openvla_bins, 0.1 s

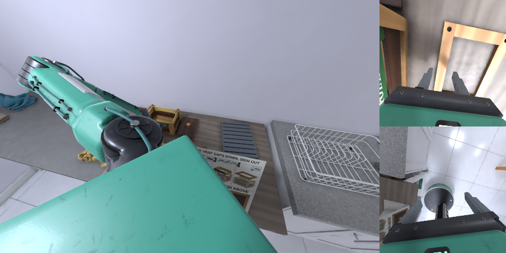R 496 422 232, 0 67 75, 21 73 -65, 110. L -250 91 849, 0 67 74, -23 72 -65, 50. Base. Head 58 48. Camera 747, 0 -67 -75

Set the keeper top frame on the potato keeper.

128 128 128 128 128 128 255 128 128 128 128 128 128 115 128 128 128 128 128
